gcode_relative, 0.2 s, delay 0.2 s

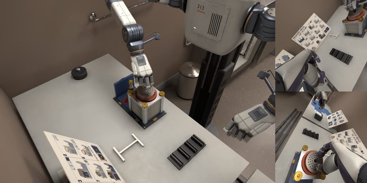R 469 -49 1083, 0 0 -100, 40 92 0, 29, tips 15 25 124, 24 68 125, 7 69 125, -10 40 66, -21 39 60. L 433 354 1098, 0 0 -100, -88 48 0, 20, tips 17 -23 106, 17 -72 108, 6 -44 74, -10 -40 66, -22 -39 59. Base. Camera 907 404 1678, -46 -53 -71, -73 68 -3

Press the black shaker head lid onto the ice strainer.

T1 G91 G1 X2.6 Y-12.9 Z7.6 A0.0 B0.0 C-2.7 S42.1
T2 G91 G1 X0.0 Y0.0 Z0.0 A0.0 B0.0 C0.0 S19.8
